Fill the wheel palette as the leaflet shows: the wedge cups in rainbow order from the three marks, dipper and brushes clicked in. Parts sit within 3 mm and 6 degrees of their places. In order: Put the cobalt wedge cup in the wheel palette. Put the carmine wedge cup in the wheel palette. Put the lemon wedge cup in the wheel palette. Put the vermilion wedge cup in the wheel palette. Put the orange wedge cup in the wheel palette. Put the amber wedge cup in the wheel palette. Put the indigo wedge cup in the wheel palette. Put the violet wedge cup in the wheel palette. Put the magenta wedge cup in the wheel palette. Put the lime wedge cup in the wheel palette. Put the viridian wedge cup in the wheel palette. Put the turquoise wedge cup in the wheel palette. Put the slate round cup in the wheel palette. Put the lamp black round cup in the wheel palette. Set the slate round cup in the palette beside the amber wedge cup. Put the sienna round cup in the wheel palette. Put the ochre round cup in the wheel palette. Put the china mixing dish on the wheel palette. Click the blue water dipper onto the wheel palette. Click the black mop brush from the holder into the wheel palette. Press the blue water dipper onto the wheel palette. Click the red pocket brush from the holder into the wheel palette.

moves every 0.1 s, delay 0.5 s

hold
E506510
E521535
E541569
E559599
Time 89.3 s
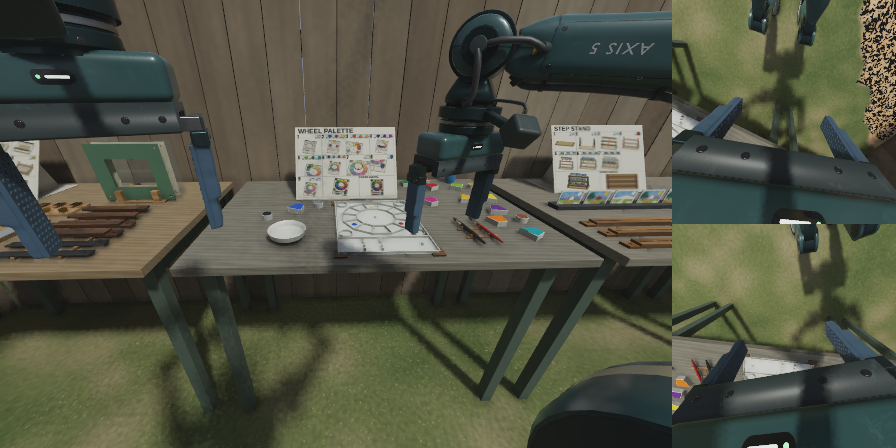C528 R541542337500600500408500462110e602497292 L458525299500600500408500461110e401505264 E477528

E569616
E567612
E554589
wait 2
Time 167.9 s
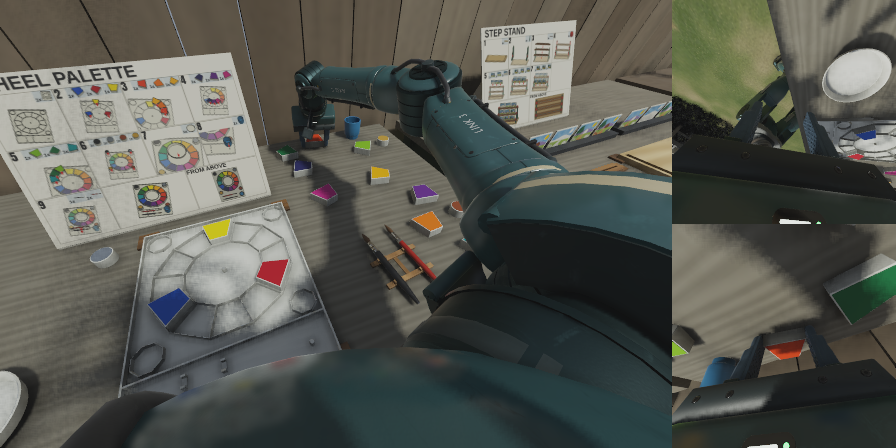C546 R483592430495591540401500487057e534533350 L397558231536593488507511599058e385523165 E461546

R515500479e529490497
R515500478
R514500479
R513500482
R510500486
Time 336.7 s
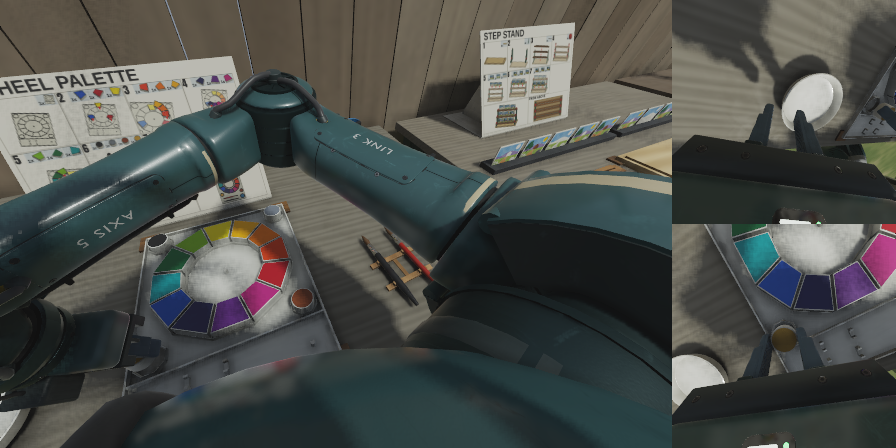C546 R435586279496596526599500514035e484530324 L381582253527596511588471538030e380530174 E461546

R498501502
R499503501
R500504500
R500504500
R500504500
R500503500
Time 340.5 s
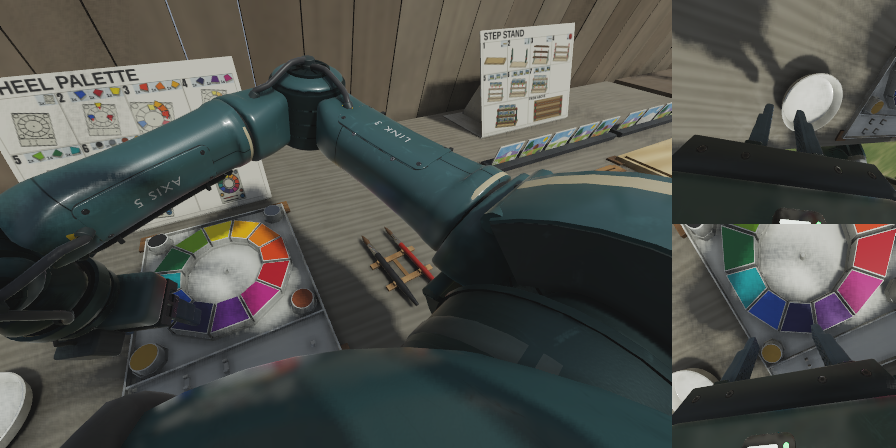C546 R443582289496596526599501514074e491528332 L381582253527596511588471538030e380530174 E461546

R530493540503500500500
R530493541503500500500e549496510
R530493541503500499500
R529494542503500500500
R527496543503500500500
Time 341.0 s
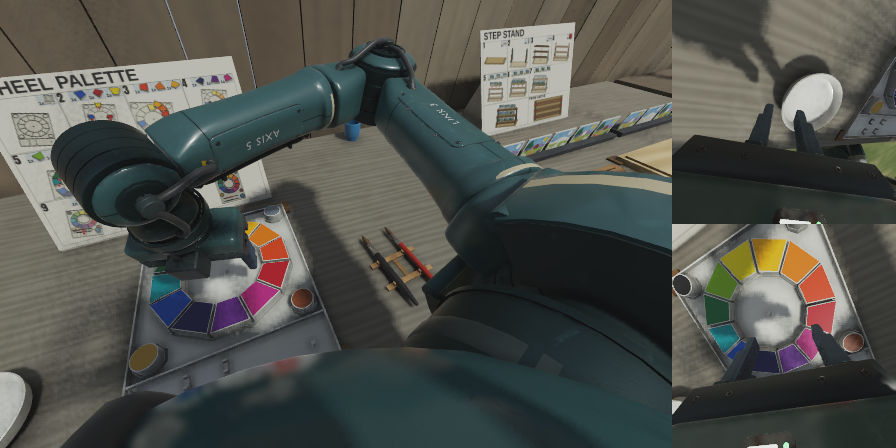C546 R459578310495595529599501514074e514526345 L381582253527596511588471538030e380530174 E461546

R525496543503500500500
R524497544504500500500
R524497546504500500500
R522498545503500500500
R520499545503500501500
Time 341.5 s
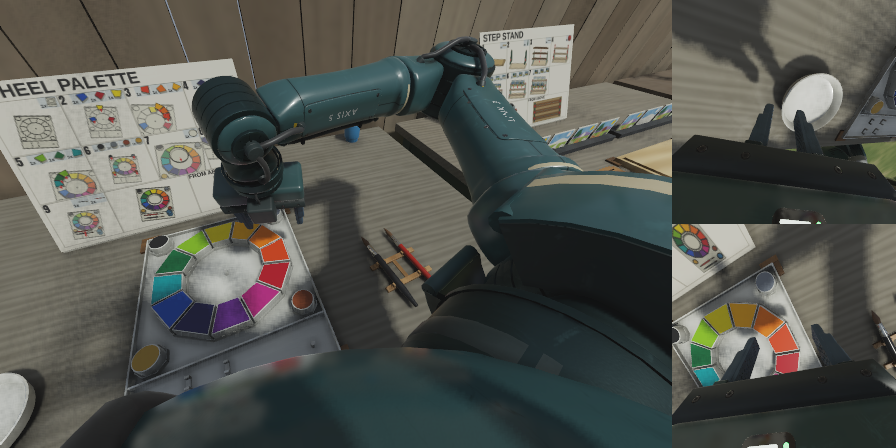C546 R476575334494594534599501515074e546527350 L381583253527596511588471538030e380530174 E461546

R519500547503500501500
R518501548503500500500
R517502548503500500500
R517503549504500500500
R515503549504500501500
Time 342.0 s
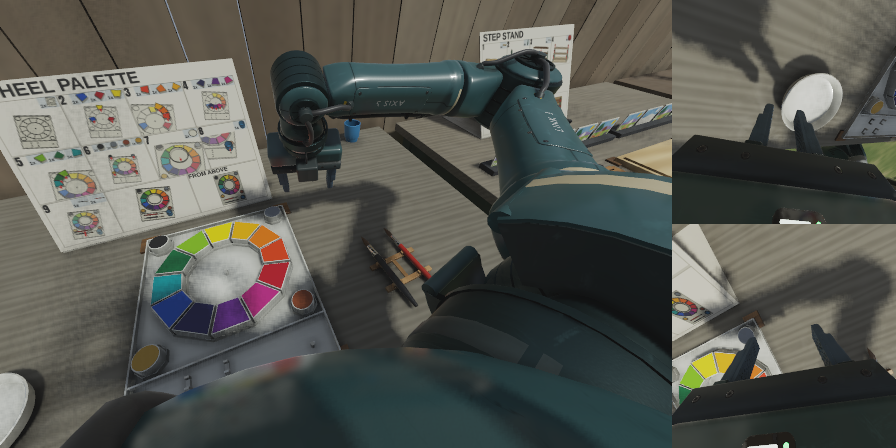C546 R487574355494592539599500515074e563530347 L381583253527596511588471538030e380530174 E461546

R513503548503500501500
R512504548503500501500e501500499
R513505549503500500500
R513504549504500500500
R514504548504500501500
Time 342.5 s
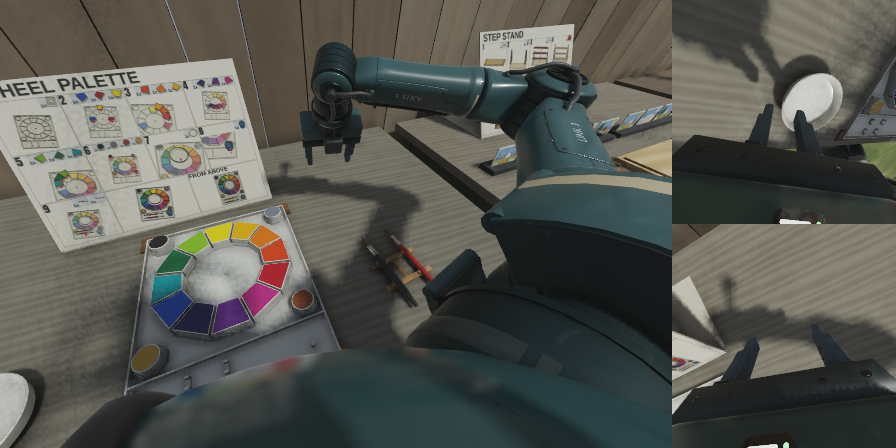C546 R497575381493590544599500515074e573533344 L381583253527596511588471538030e380530174 E461546

R514504548503500501500
R513504548503500501500
R511503547
R512504546502500500500
R510504541502500500500
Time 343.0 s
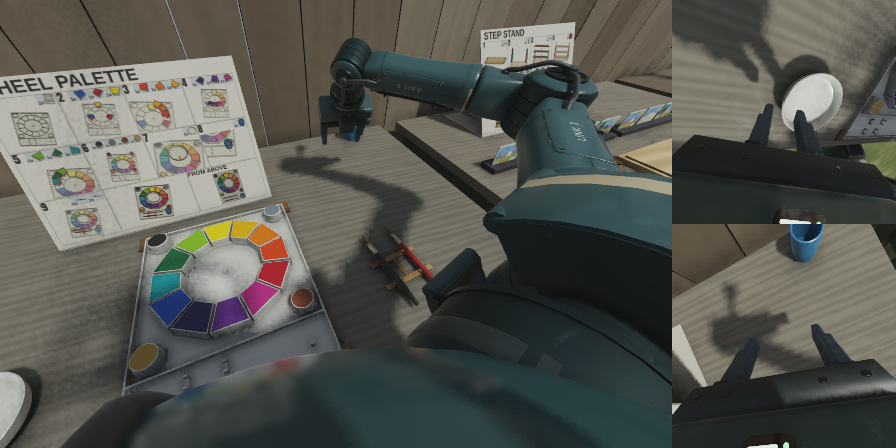C546 R504576407493587549599500515074e573533343 L381582253527596511588471538030e380530174 E461546

R507503535
R505501526
R503500518
R501501509
hold
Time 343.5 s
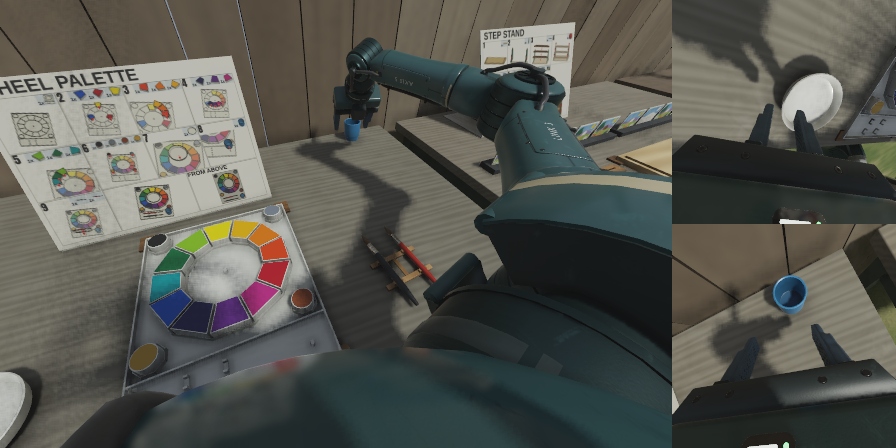C546 R511579432492585551599500515074e566535346 L381582253527596511588471538030e380530174 E461546

R499500501
hold
hold
L501503500500500500496
L502507501
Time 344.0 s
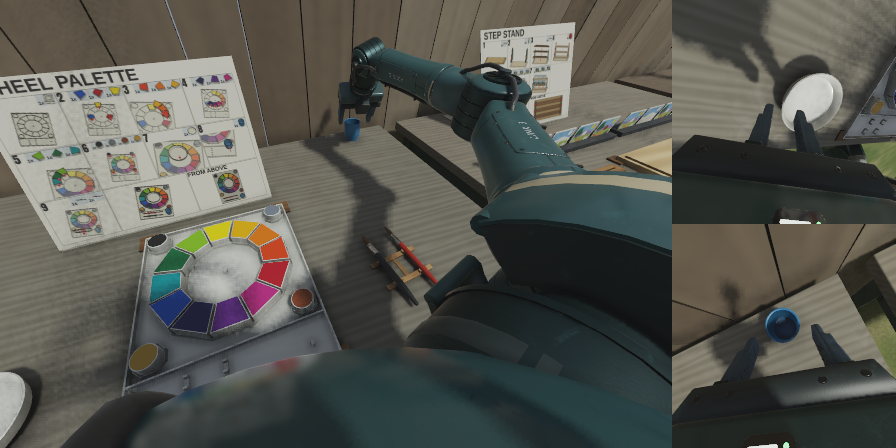C546 R514579442492585552599500516074e557535349 L381582253527596511588471538030e380530174 E461546

L503510501500500500496
L504512501
L504512501
L503512502
L502509502
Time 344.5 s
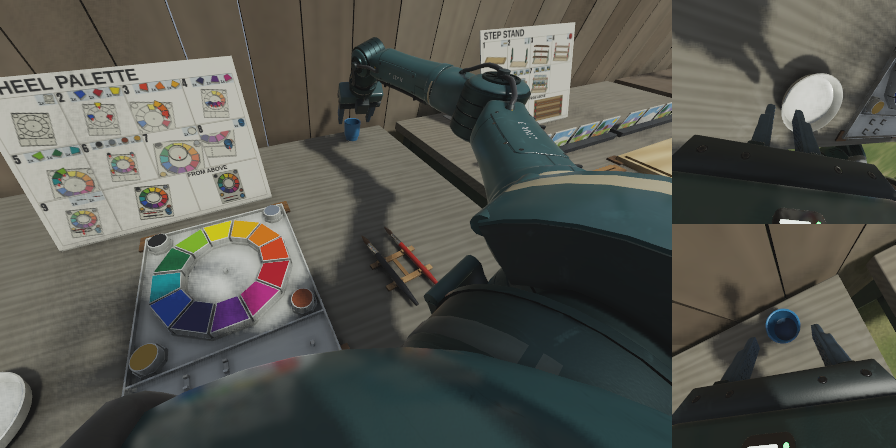C546 R514579442492585552599500515074e557536349 L381583253527596511588471538026e380530174 E461546

L502507501
L501504500500500500503
hold
L500500500500500500495
hold
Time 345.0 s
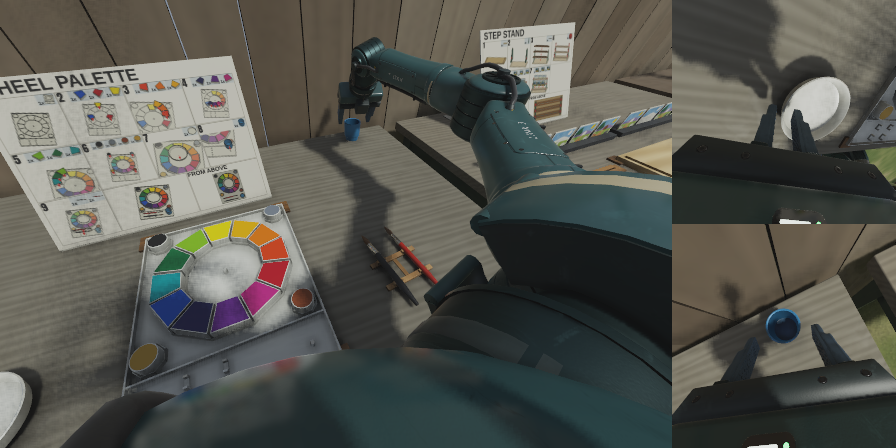C546 R514579442492585552599500516074e557536349 L383589254527596511588471538022e379532174 E461546

hold
hold
L499500500500500500492
hold
L500500500500500500495
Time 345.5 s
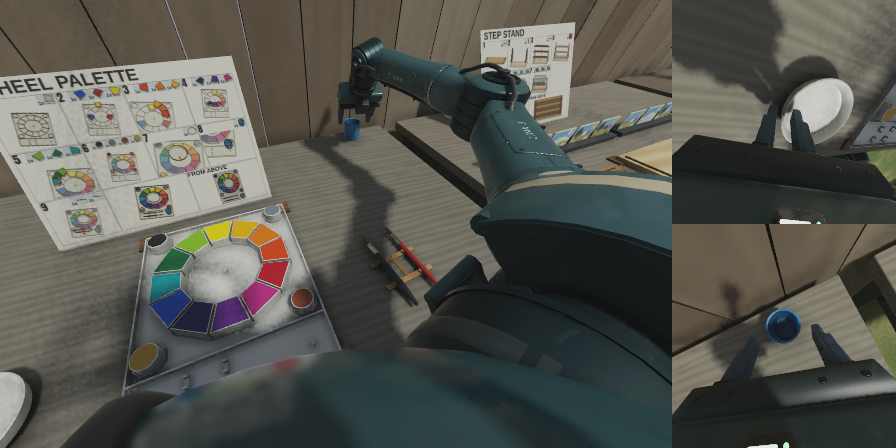C546 R514579442492585552599500516074e557536349 L383590254527596511588471538020e379532175 E461546

hold
L500500500500500500497
hold
hold
hold
hold
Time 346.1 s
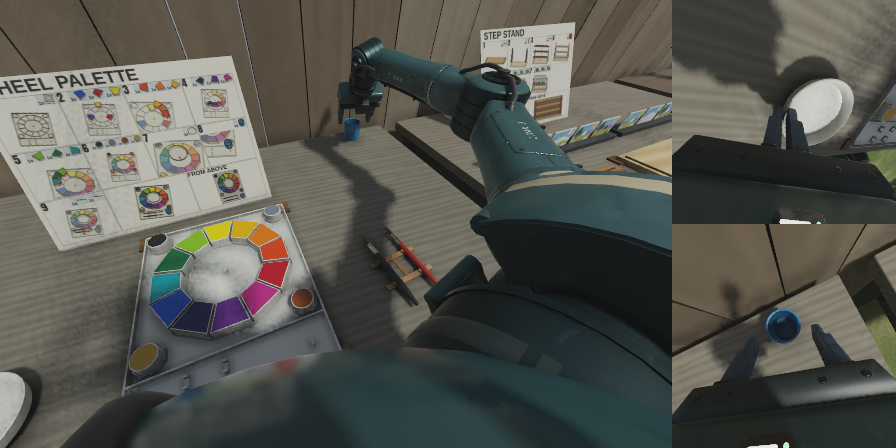C546 R514579442492585552599500515074e557536349 L383590254527596511588471538005e379532175 E461546

hold
L500496501
L501491501
L501486501
L502483501
L505481505
L509482508
L510486510
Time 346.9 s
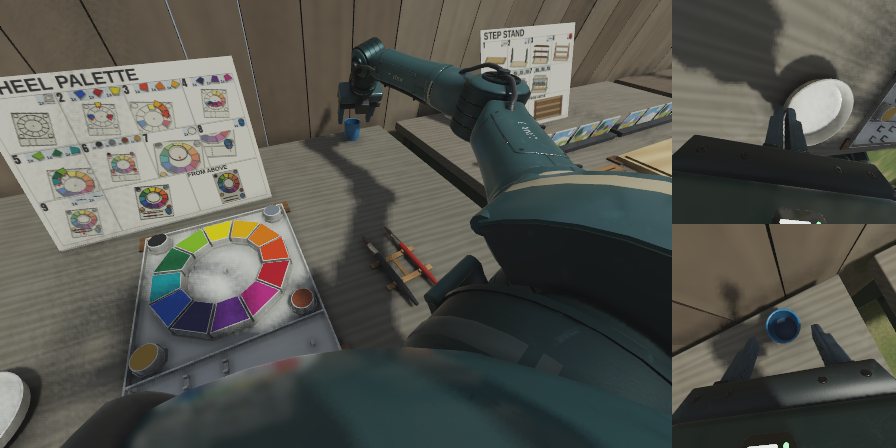C546 R514579442492585552599500515074e557536349 L383589254527596511588471538005e379532175 E461546

L510489510
L508492508
L506495506
L504498503
hold
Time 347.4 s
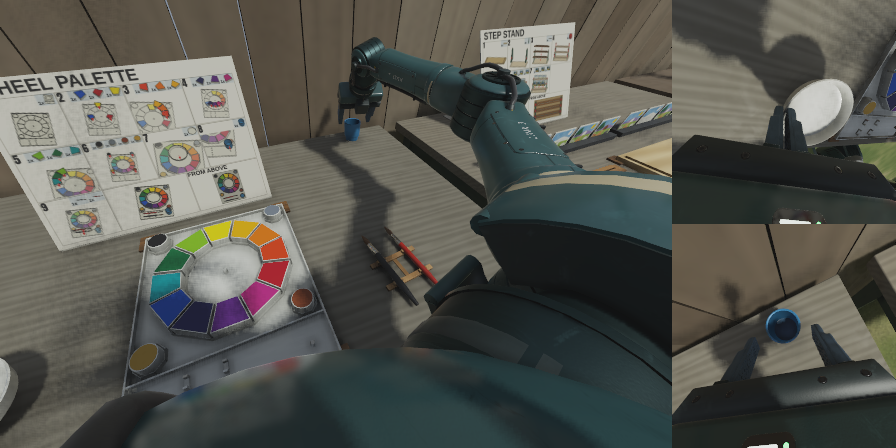C546 R514579442492585552599500515074e557536349 L386581257526596511588471538005e379530176 E461546

L500499500
hold
L501500501
L506500506e499495505
L512500512
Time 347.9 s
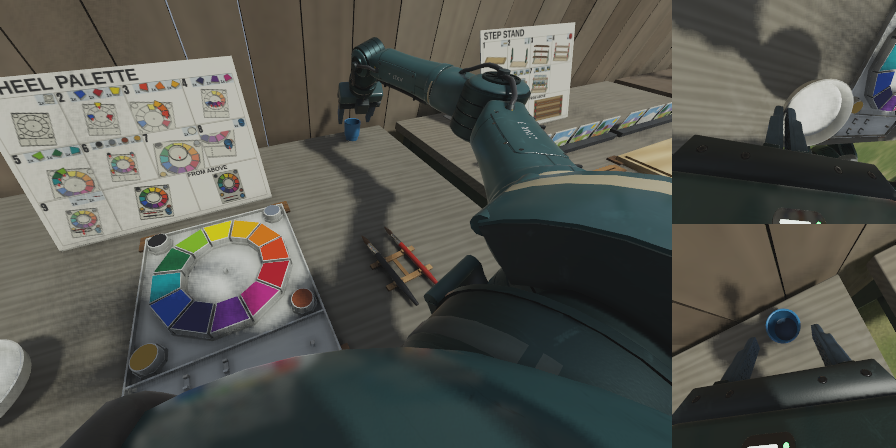C546 R514579442492585552599500515074e557536349 L389578260527596511588471538005e378528179 E461546

L520500519
L526501525
L531500531
L533500534e498489537
Re501498500 L535500535
L535499535e502490541
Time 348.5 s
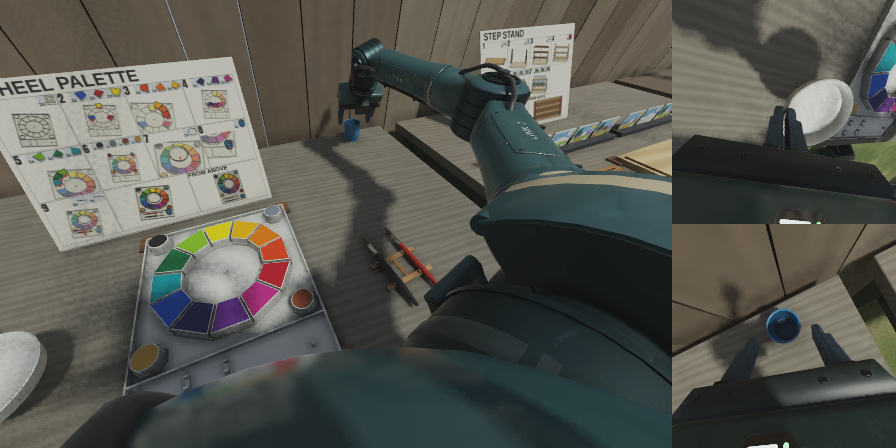C546 R514580442492585552599500515074e557536349 L392578263526596511588471538005e378527182 E461546

Re501497500 L536500535
L537502535e507498544
Re501496500 L536498536
L536500534e513499543
Re501496500 L535498534
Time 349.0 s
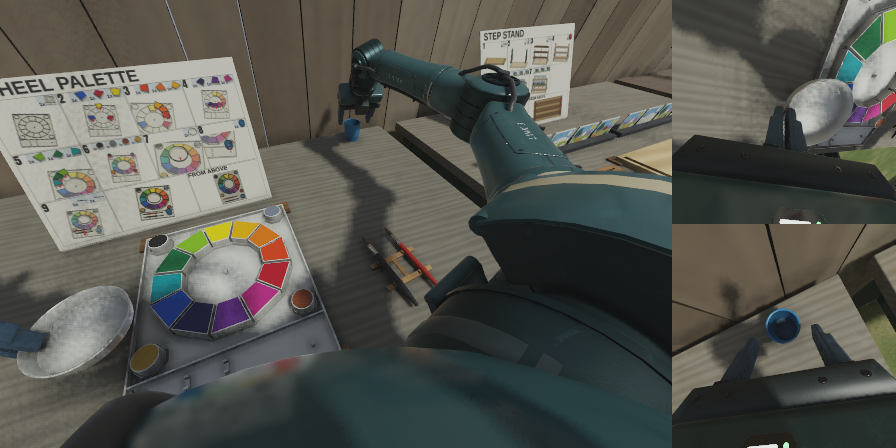C546 R514581442492585552599500516074e557537349 L409579280526596510588472538005e376523200 E461546

L533502530e516501538
Re501496500 L526506527
L519517519e511510523
Re501497500 L509517511
L503518502e501511504
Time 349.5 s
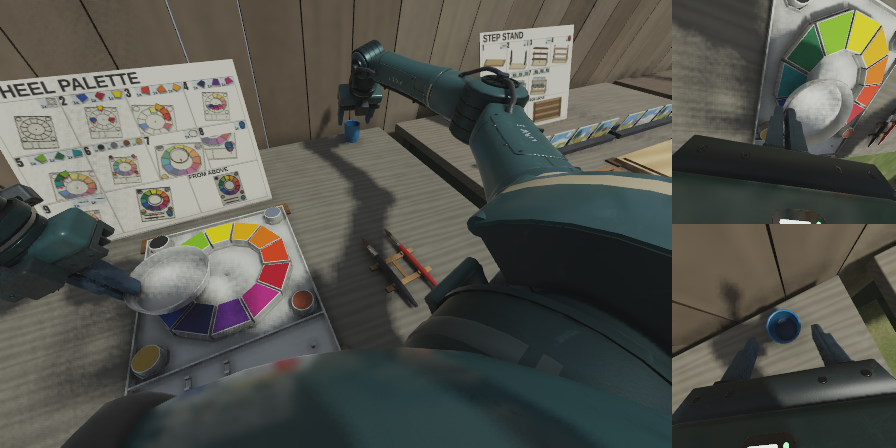C546 R514580442492585552599500515074e557536349 L428579299526596510588472538005e381518224 E461546

Re501495500 L500509500
Le499506499
Re501496500
Le500504499
Re501496500
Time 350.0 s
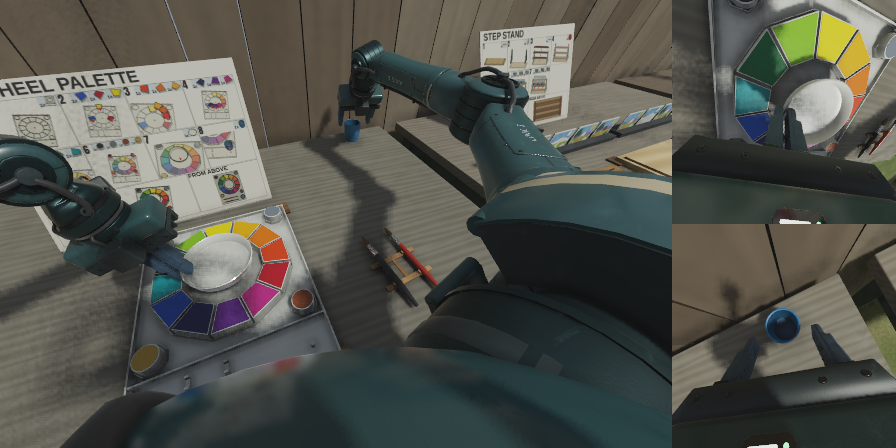C546 R514581442492585552599500516074e557538349 L439586309527596511588471538005e387521239 E461546

Le500504499
Re501496500
Le500504499
Re501495500
Le500504499
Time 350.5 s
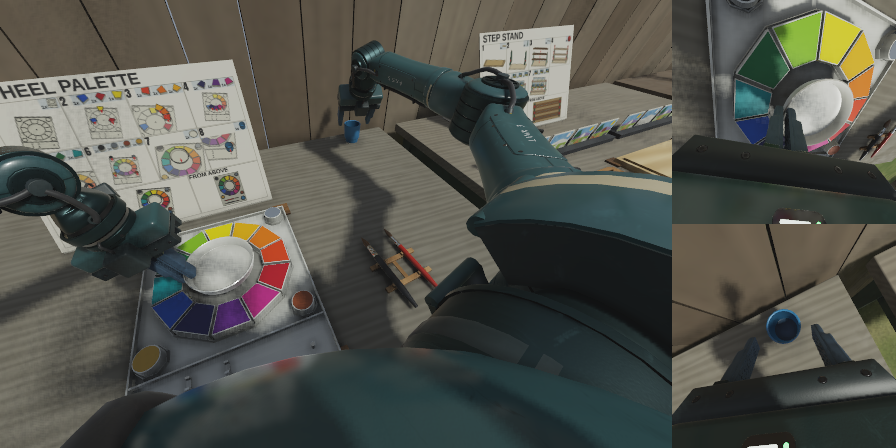C546 R514580442492585552599500515074e557536349 L439587309527596511588471538005e387520240 E461546

Re501496500
Le500504499
Re501496500
Le500504499
Re501496500
